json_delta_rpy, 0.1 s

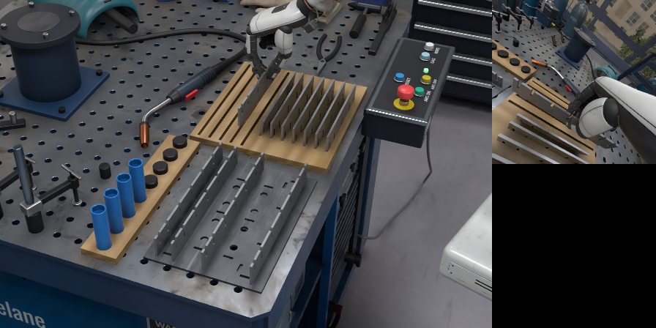R 769 -18 117, 5 1 -100, 96 29 6, 0, tips 22 56 176, 34 76 178, 10 76 178, -14 60 80, -31 59 72. Base. Camera -189 1246 1129, 49 -60 -63, -78 -63 0

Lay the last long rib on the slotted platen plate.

{"arm": {"position": {"x": -8.4, "y": 11.2, "z": 11.0}}}
